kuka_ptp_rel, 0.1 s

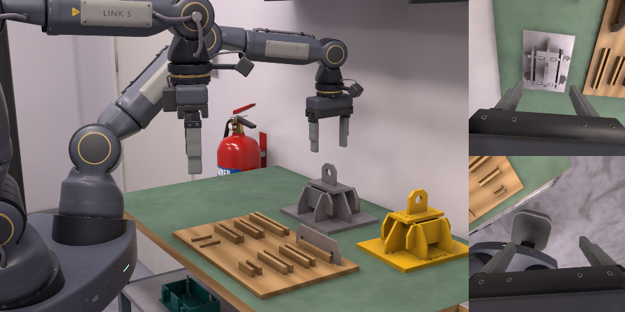R joints -36 13 -5 92 -16 86 14, 383 -100 307, 0 0 -100, 34 -94 0, 110. L joints 21 38 -6 50 -14 83 -70, 539 495 190, 1 0 -100, -71 -71 0, 78. Torso joints 528. Base. Camera 704 -1080 575, -24 94 -25, 97 24 -2

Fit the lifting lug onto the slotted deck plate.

L: PTP_REL {A1 -0.40, A2 -2.11, A3 -0.06, A4 1.78, A5 -0.18, A6 0.38, A7 0.13}
L: GRIP(109.1)
